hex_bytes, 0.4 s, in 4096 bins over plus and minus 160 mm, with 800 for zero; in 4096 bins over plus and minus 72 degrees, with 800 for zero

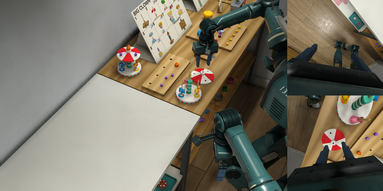R 275 1158 1374, 0 100 0, -98 0 -19, 42. L 234 1018 708, 0 100 0, 4 0 100, 110. Base. Camera 1261, -1 71 71, 100 1 0

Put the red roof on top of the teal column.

7857949C87FD8037E39E5800800800800800800000800800800
